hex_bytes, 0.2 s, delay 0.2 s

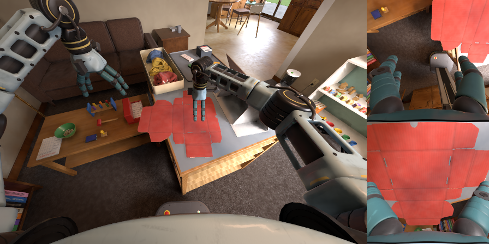R 73 470 454, 0 100 0, 2 0 -100, 112, tips 19 -94 113, 19 95 113, -19 95 113, -19 -94 113. L -282 283 363, 0 100 0, 100 0 5, 112, tips 19 66 131, 19 -66 131, -19 -66 131, -19 66 131. Base. Head -3 53. Camera 1415, 0 80 60, 100 0 0

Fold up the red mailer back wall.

8027989A2800800800000800800800800800800800800800800800800800800800800800800000800800800800800800800800800800800800800800800800800
